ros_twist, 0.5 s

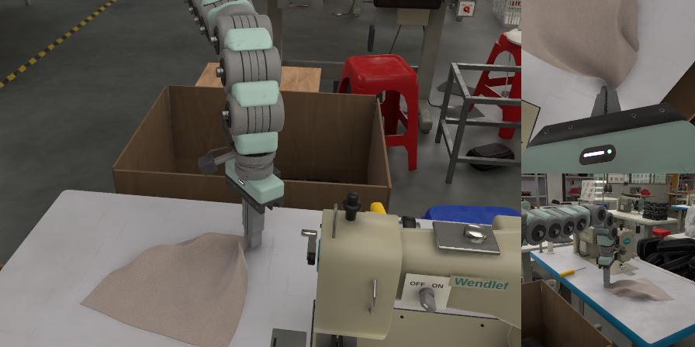R 724 66 17, 2 -2 -100, -75 -67 0, 3. Base. Camera 1447 183 641, -83 -12 -55, -14 99 0

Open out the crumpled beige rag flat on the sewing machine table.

twist: {linear: {x: 0.002, y: 0.000, z: 0.000}, angular: {x: 0.00, y: 0.00, z: 0.00}}
gripper: {position: 0.050}
cmd_vel: {linear: {x: 0.000, y: 0.000}, angular: {z: 0.000}}
